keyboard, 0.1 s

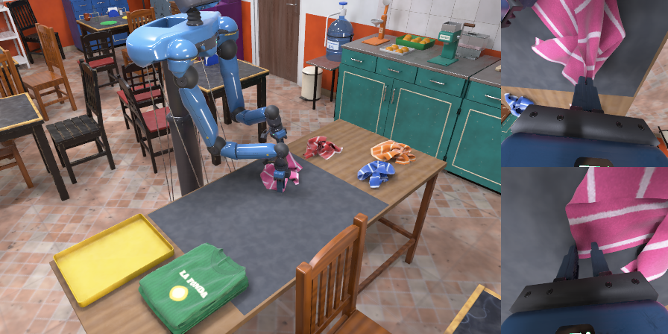R 115 1168 1537, 0 100 0, 36 0 93, 26. L 134 1051 1727, 25 97 0, -45 12 88, 2. Base. Camera 1981, -2 56 83, 100 3 0

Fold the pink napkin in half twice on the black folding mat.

R> d1 w2 x10 L> x2
